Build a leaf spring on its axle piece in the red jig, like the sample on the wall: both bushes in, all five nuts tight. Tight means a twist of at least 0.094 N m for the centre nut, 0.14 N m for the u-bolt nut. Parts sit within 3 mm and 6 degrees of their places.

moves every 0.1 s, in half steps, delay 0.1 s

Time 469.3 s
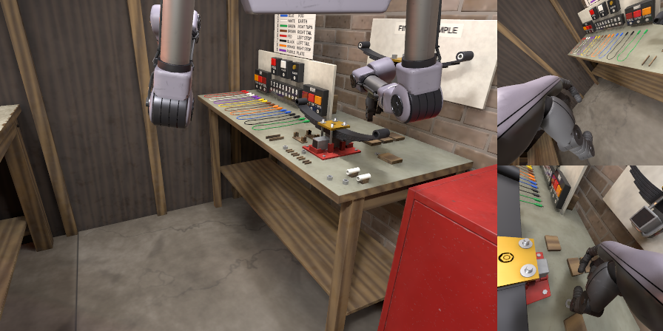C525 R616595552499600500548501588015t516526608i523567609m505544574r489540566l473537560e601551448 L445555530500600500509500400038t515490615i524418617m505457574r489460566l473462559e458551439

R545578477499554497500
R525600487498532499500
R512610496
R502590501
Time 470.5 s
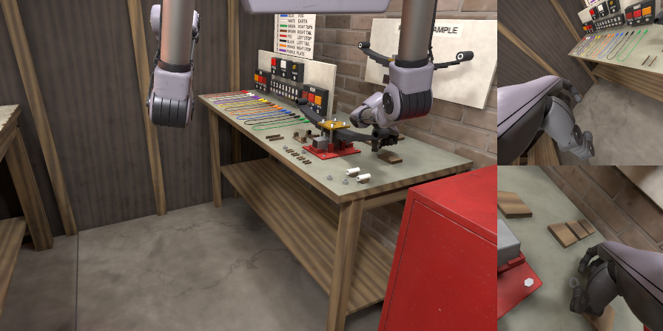C525 R625622548500600499573501568015t516526608i523567609m505544574r489540566l473537560e597551453 L445555530500600500509500400038t515490615i524418617m505457574r489460566l473462559e458551439

R501512503501500498500
R501520503
R499516502501498498500
hold
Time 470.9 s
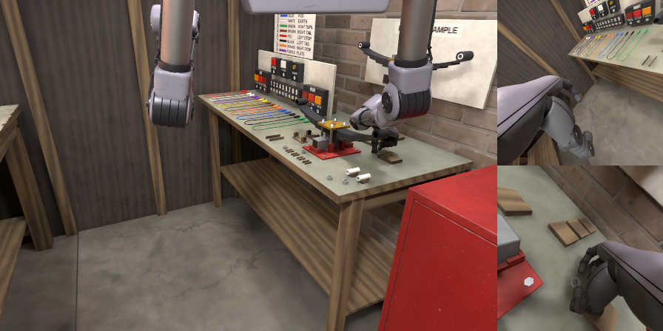C525 R625625548500600500573500568015t516526608i523567609m505544574r489540566l473537560e596551455 L445555530500600500509500400038t515490615i524418617m505457574r489460566l473462559e458551439

hold
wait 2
R501502498
R501506498
R501508498
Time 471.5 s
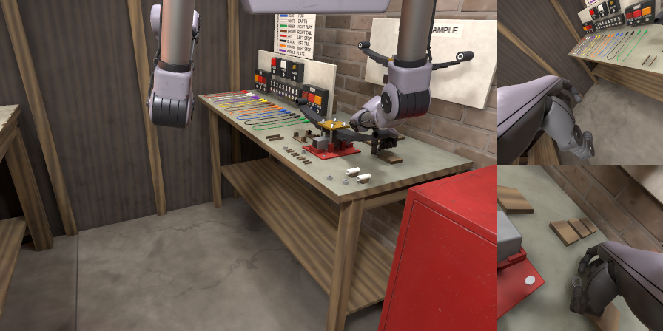C525 R625625548501600500573499569015t516526608i523567609m505544574r489540566l473537560e596551454 L445555530500600500509500400038t515490615i524418617m505457574r489460566l473462559e458551439

R501506498
R501504498
hold
hold
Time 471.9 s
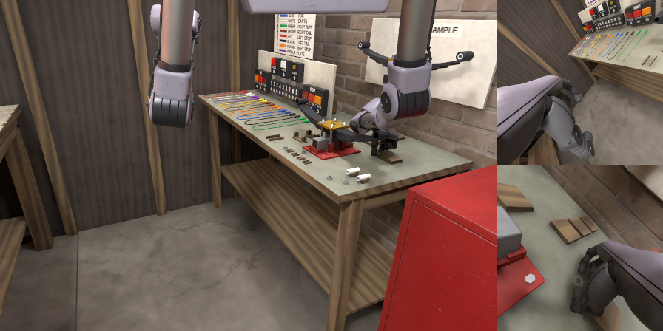C525 R625627548501600500573499569015t516526608i523567609m505544574r489540566l473537560e596551455 L445555530500600500509500400038t515490615i524418617m505457574r489460566l473462559e458551439

Rt500502500i500499500
Rt500505500i500495500
hold
Ri500495500
Ri500495500
Rt500498500i500499500
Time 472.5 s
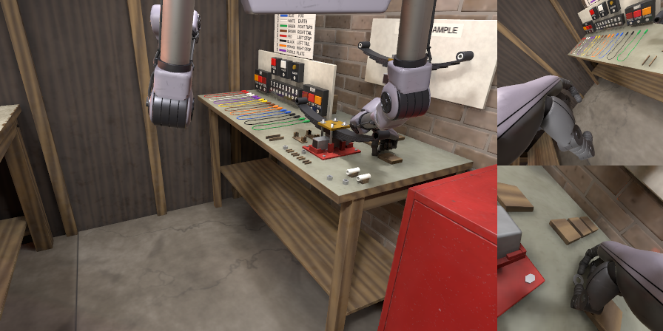C525 R625627548501600500573499569008t516530608i522562609m505544574r489540566l473537560e596551455 L445555530500600500509500400038t515490615i524418617m505457574r489460566l473462559e458551439

Rt500501499i500497499m500500498r500500498l500500498
Rt501503498i500497498m500500497r500500497l500500497
Ri500497498
R498496499t501506498i500495498m500500497r500500497l500500497
R499472497m500500497r500500497
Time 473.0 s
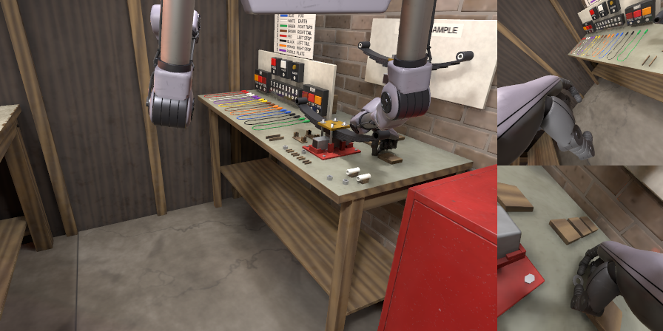C525 R625627548501600500573499569009t516529608i522561609m505544572r489540564l473537557e596551455 L445555530500600500509500400038t515490615i524418617m505457574r489460566l473462559e458551439

R500440496m500500497l500500498
R499406497m500500497r500500497l500500498
R496382502t500505498m500500497l500501498
R489368503500492500500
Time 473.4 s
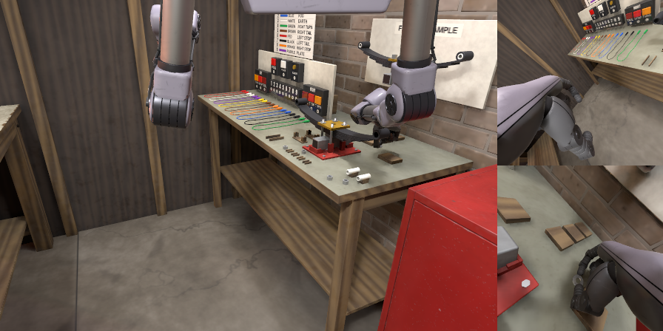C525 R625616547501600500573499569008t516529608i522561610m505544568r489540560l473537555e598551450 L445555530500600500509500400038t515490615i524418617m505457574r489460566l473462559e458551439

R481370500499482502500m500500497r500501497l500501498
R455402500499458502500
R433442505500438500500
R419472505500424500500m500501498r500501499l500501499
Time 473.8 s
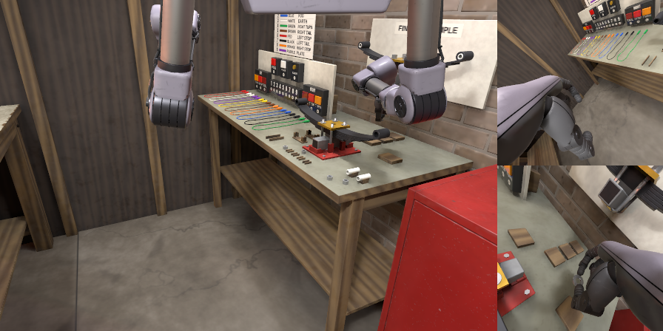C525 R618590547500600500557499582008t515530608i522561610m505544565r488541557l473538552e600551445 L445555530500600500509500400038t515490615i524418617m505457574r489460566l473462559e458551439

R420490507499420502500
R422498508499418502500
R425502507500420500500
R423502506502420501500
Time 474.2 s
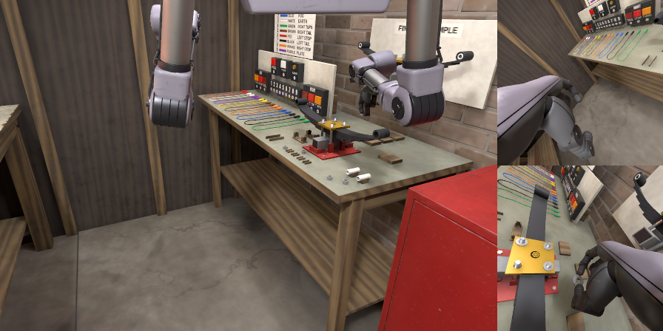C525 R602588548501600500505500600009t515530608i522561610m505545563r488542556l472539551e598551444 L445555530500600500509500400038t515490615i524418617m505457574r489460566l473462559e458551439

R421502505501420503500
R419500505501420503500
R419502508499424502500
R436510507499442502500
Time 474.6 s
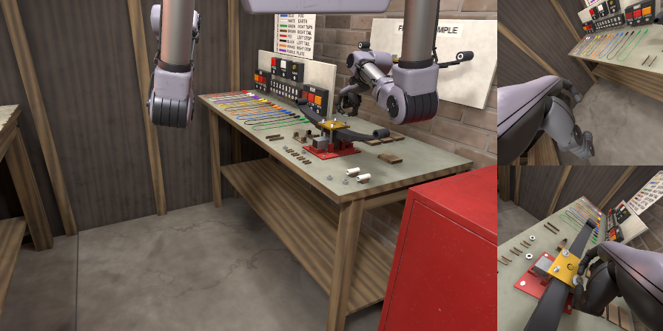C525 R588588549501600500457500590009t515530608i522561610m505545563r488542556l472539551e597551448 L445555530500600500509500400038t515490615i524418617m505457574r489460566l473462559e458551439

R459518505501462503500
R481514500501480503500
R493506500499492502500
hold
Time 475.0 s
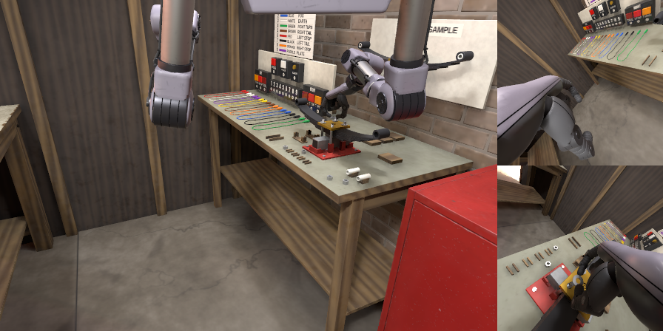C525 R579591550500600501432499573009t515530608i522561610m505545563r488542556l472539551e593551454 L445555530500600500509500400038t515490615i524418617m505457574r489460566l473462559e458551439

hold
R501500498
hold
hold
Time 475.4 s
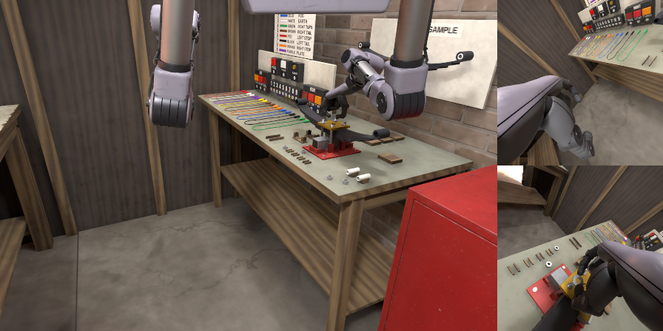C525 R579591550500600500431500573009t515530608i522561610m505545563r488542556l472539551e594551454 L445555530500600500509500400038t515490615i524418617m505457574r489460566l473462559e458551439

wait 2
R500506500
R500510500
R500512500
R498512499
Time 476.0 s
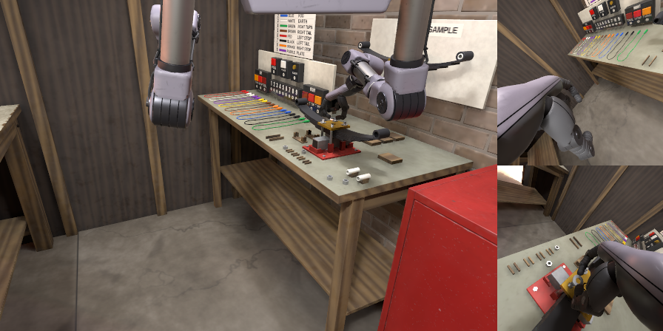C525 R579592550500600500431500573009t515530608i522561610m505545563r488542556l472539551e594551454 L445555530500600500509500400038t515490615i524418617m505457574r489460566l473462559e458551439

R498512499t501505499i499494497r500501499l500501499
R498512499
R501512498
R501512498
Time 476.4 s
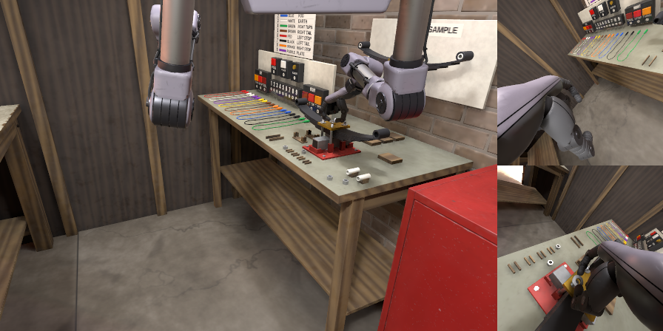C525 R579595550500600500432500573009t515529609i522560610m505545563r488543555l472540551e593551454 L445555530500600500509500400038t515490615i524418617m505457574r489460566l473462559e458551439

R501512498
R502510501
R502512501
R500498500t502506497
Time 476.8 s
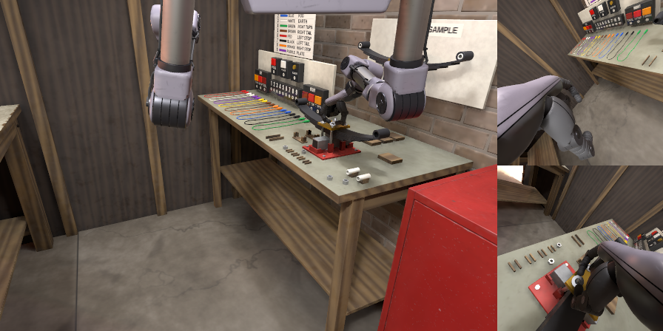C525 R579597550500600500431500573008t515529609i522559609m505545563r488543555l472540551e593551453 L445555530500600500509500400038t515490615i524418617m505457574r489460566l473462559e458551439

hold
hold
hold
hold
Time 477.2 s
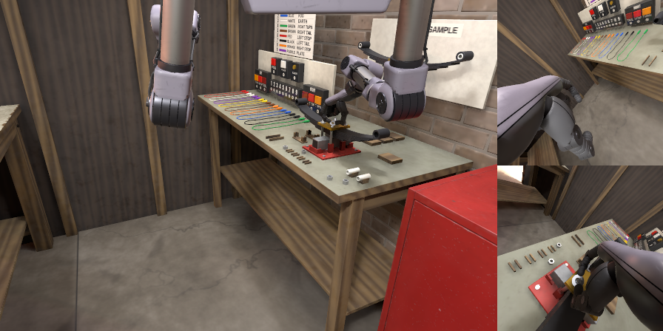C525 R579596549500600500432500573007t516530609i522559608m505545563r488543555l472540551e593551453 L445555530500600500509500400038t515490615i524418617m505457574r489460566l473462559e458551439

hold
R502488501
R503476499
R503472499
R500478500
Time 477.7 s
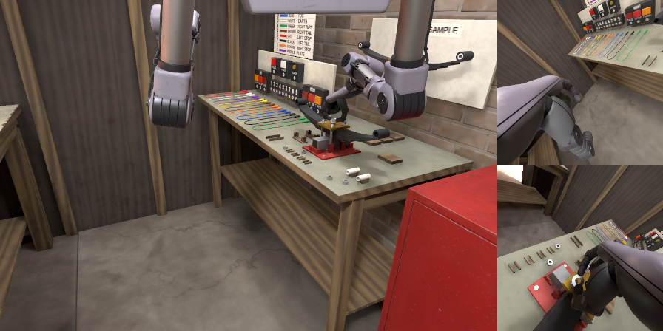C525 R579593549500600500431500573007t516530609i522559608m505545563r488543555l472540551e594551454 L445555530500600500509500400038t515490615i524418617m505457574r489460566l473462559e458551439

R497488501
hold
R500498500
R500498500
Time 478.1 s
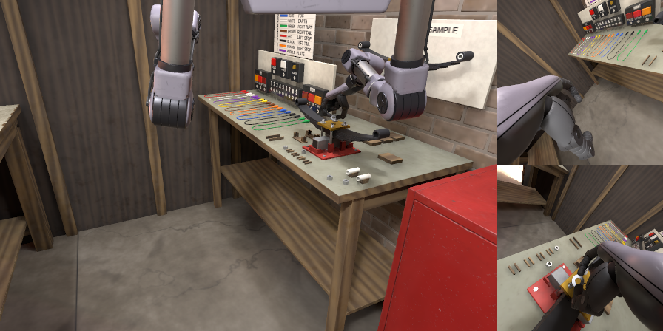C525 R579591549500600500432500573007t516530609i522559608m505545563r488543555l472540551e594551454 L445555530500600500509500400038t515490615i524418617m505457574r489460566l473462559e458551439

hold
Rt501506497i500497500
hold
hold
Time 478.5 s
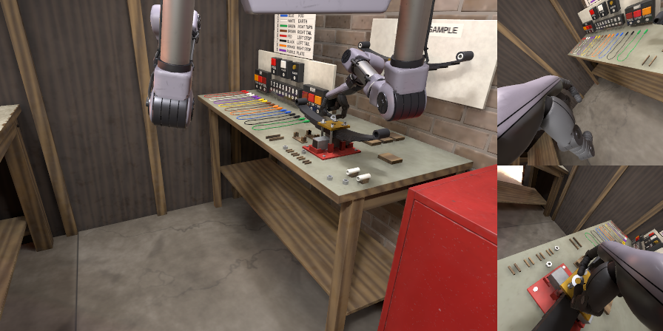C525 R579591550500600500432500573008t516530609i522559609m505545563r488543555l472540551e594551454 L445555530500600500509500400038t515490615i524418617m505457574r489460566l473462559e458551439

R500504500499500502500
R499508502496500502500
R501510503496500502500
R501512503496500502500
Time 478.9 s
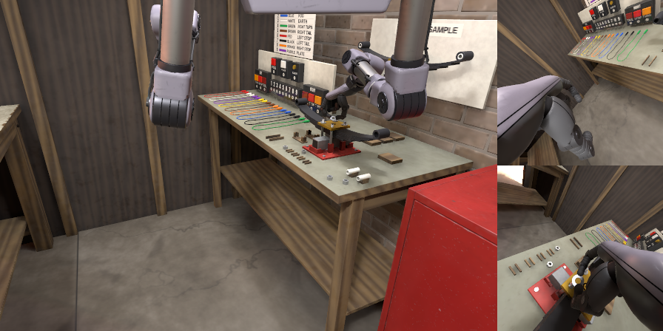C525 R579592550499600499431500573008t516530608i522559610m505545563r488543555l472540551e594551454 L445555530500600500509500400038t515490615i524418617m505457574r489460566l473462559e458551439

R502512501496500502500
R501512503496500502500
R501512503496500502500
R502512501496500502500
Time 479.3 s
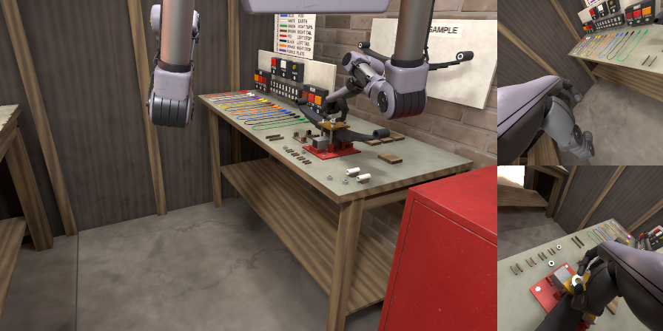C525 R579595550497600496431501573008t516530608i522559610m505545563r488543555l472540551e595551456 L445555530500600500509500400038t515490615i524418617m505457574r489460566l473462559e458551439

R501512498
R501514498
R498514499
R500512500
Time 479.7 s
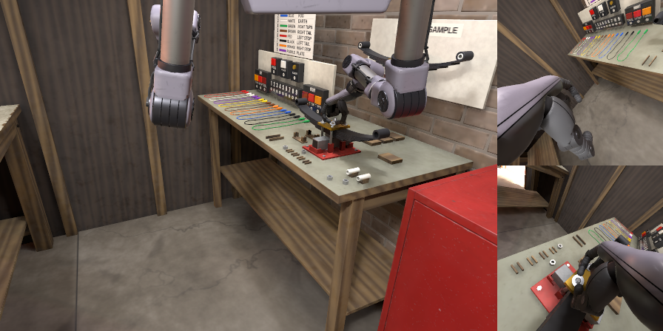C525 R579597550496600494431501573008t516530608i522559610m505545563r488543555l472540551e595551456 L445555530500600500509500400038t515490615i524418617m505457574r489460566l473462559e458551439

R500512500
R499514497
R501498498
R501492498
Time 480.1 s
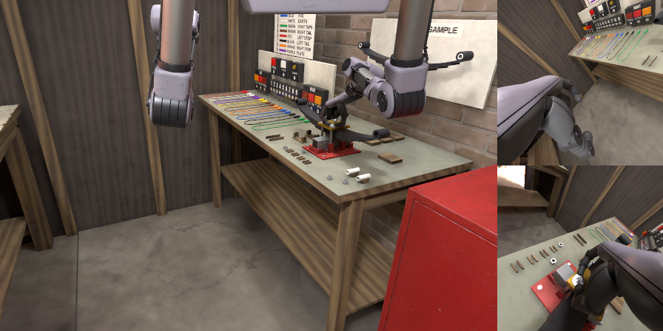C525 R579599550496600494431501573006t516531608i522559610m505545563r488543555l472540551e595551456 L445555530500600500509500400038t515490615i524418617m505457574r489460566l473462559e458551439

Rt500505499r500500501
Rm500500501l500500501
Rr500499502l500499502
Rm500499502
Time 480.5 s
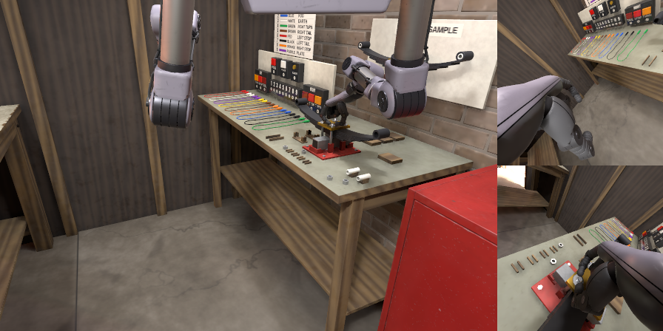C525 R579598550496600494431501573006t515531608i522560610m505545564r488543557l472540552e595551456 L445555530500600500509500400038t515490615i524418617m505457574r489460566l473462559e458551439

hold
R498486499
R497472498
R498468499
R498472499
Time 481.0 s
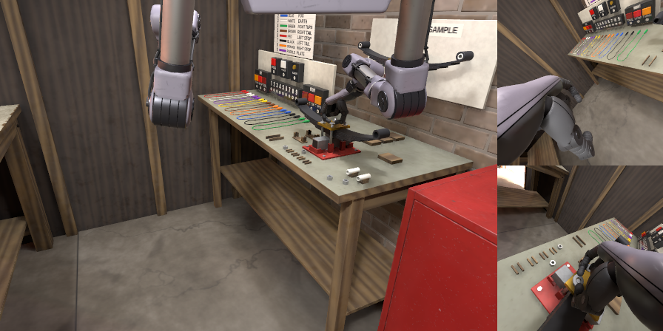C525 R578594549496600495431501573006t515531608i522560610m505544565r488542557l472539552e595551456 L445555530500600500509500400038t515490615i524418617m505457574r489460566l473462559e458551439

R500480500
R502490501
R502496501
R499498502
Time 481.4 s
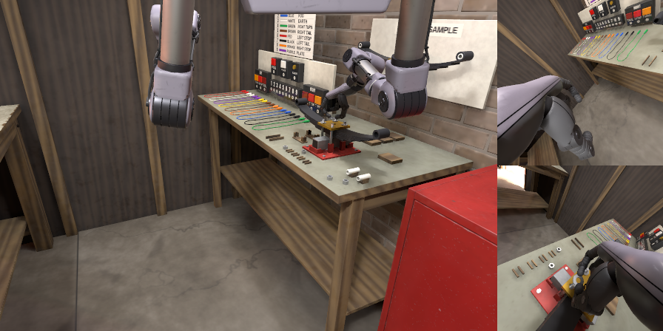C525 R579591550496600495432501573006t515531608i522560610m505544565r488542557l472539552e595551456 L445555530500600500509500400038t515490615i524418617m505457574r489460566l473462559e458551439

hold
hold
hold
R500502500
R500506500
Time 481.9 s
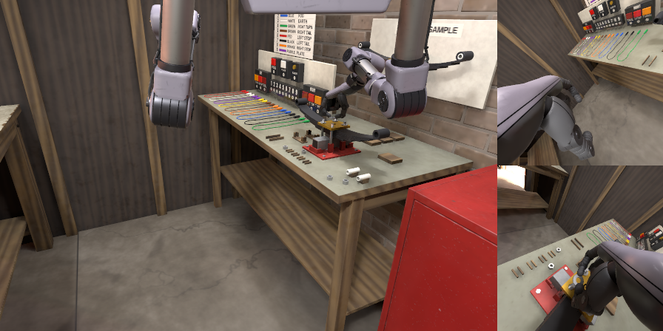C525 R578591550496600495431501573006t515531608i522560610m505544565r488542557l472539552e595551457 L445555530500600500509500400038t515490615i524418617m505457574r489460566l473462559e458551439

R502510501
R501512503
R501512503502500501500
R499512502
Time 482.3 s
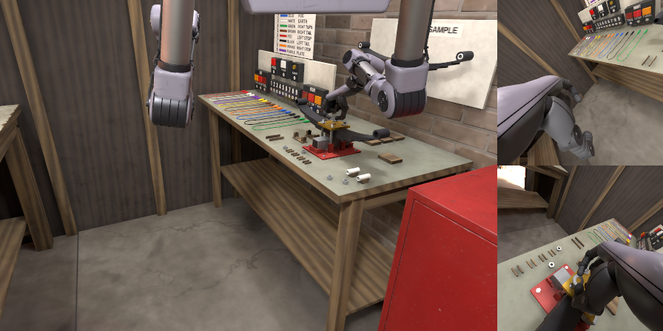C525 R578593550496600495431501573006t515531608i522560610m505544565r488542557l472539552e595551457 L445555530500600500509500400038t515490615i524418617m505457574r489460566l473462559e458551439

R502512501
R501512503
R502512504
R502514501
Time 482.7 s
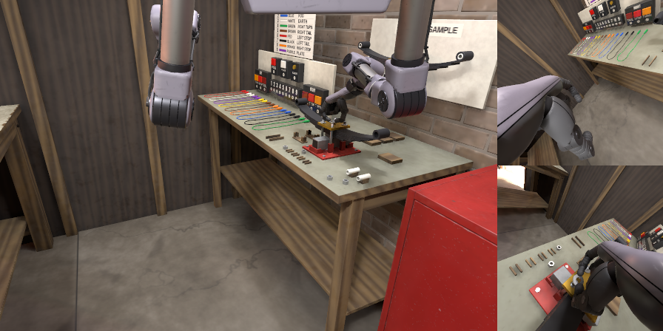C525 R579596551496600495431500573006t515531608i522560610m505544565r488542557l472539552e595551457 L445555530500600500509500400038t515490615i524418617m505457574r489460566l473462559e458551439

R500514500
R500500500
hold
hold
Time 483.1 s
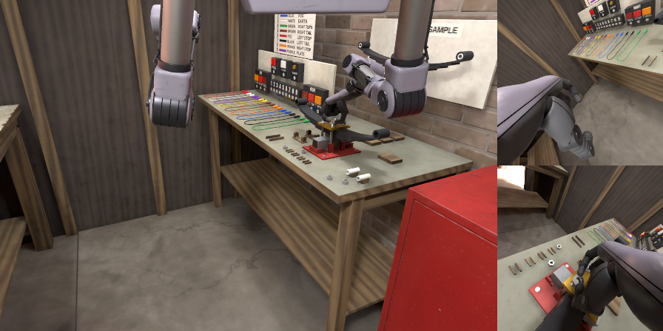C525 R579596551496600495431500573006t515531608i522559610m505544565r488542557l472539552e595551457 L445555530500600500509500400038t515490615i524418617m505457574r489460566l473462559e458551439

hold
Ri499495498r500500501
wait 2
R498492499
R498480499
R500472500
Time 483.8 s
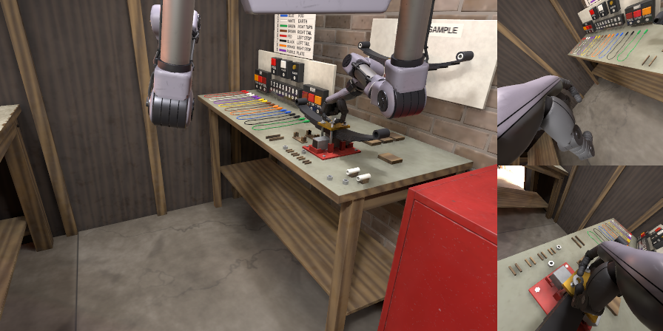C525 R578594551496600495431500573006t515531609i522559610m505544565r488542558l472539552e595551457 L445555530500600500509500400038t515490615i524418617m505457574r489460566l473462559e458551439

R500474500
R500484500
R500492500
hold
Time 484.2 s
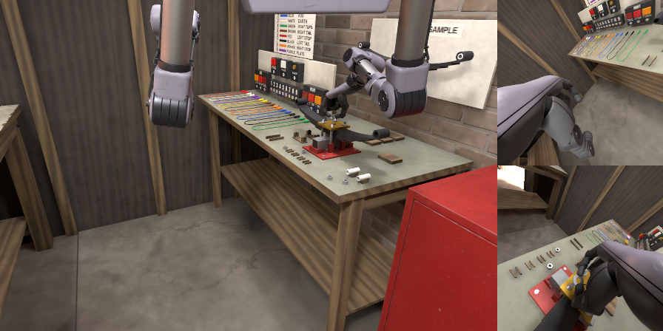C525 R579591551496600495431501573006t515531609i522559610m505544565r488542558l472539552e596550457 L445555530500600500509500400038t515490615i524418617m505457574r489460566l473462559e458551439

hold
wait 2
R501500498
hold
hold
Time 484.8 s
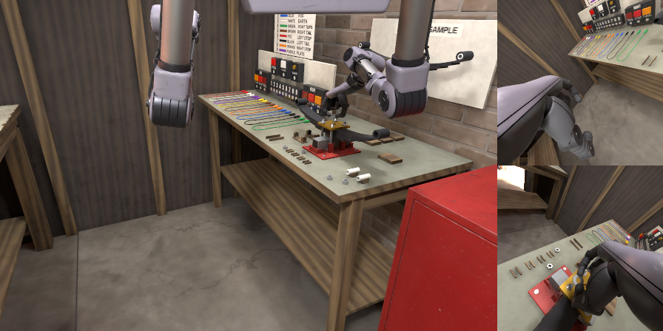C525 R579590550496600495431500573006t515531609i522559610m505544565r488542558l472539552e596550457 L445555530500600500509500400038t515490615i524418617m505457574r489460566l473462559e458551439

hold
R500502500501500498500
R501506498504500498500
R500512496505500496500
R500512496506500494500
